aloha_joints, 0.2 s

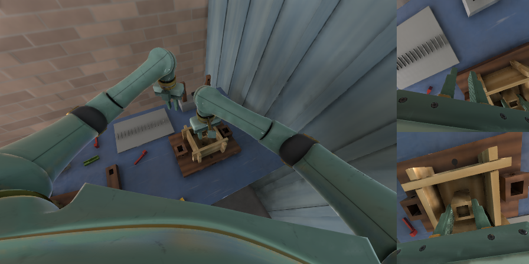R joints 59 2 -70 82 95 -124 79, 428 38 118, 0 0 -100, -57 82 0, 34. L joints 58 27 -48 84 104 -135 -94, 522 199 168, 0 0 -100, -8 -100 0, 23. Torso joints 391. Base. Camera 118 12 615, 54 9 -84, 17 -99 0
[1.006, 0.465, -0.839, 1.473, 1.815, -2.353, -1.648, 0.21, 1.026, 0.032, -1.226, 1.423, 1.650, -2.161, 1.371, 0.31, 0.391, 0.000, 0.000, 0.000]

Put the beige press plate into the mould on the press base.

[1.005, 0.466, -0.839, 1.474, 1.815, -2.353, -1.648, 0.21, 1.017, 0.030, -1.226, 1.415, 1.632, -2.148, 1.357, 0.20, 0.391, 0.000, 0.000, 0.000]
